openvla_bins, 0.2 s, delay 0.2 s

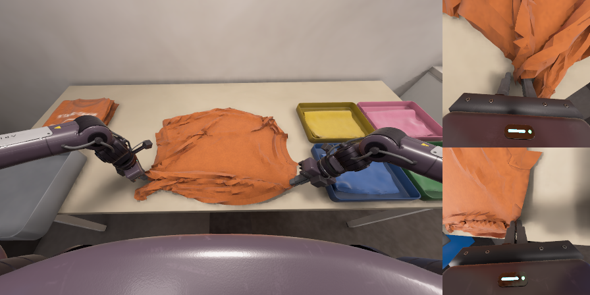R 275 132 597, -46 51 73, 86 46 22, 2. L -320 109 646, 1 50 87, 58 70 -41, 24. Base. Head 0 55. Camera 613, -1 -57 -82

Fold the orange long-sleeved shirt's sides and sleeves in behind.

128 128 128 128 128 128 0 128 115 111 128 128 128 55 128 128 128 128 128
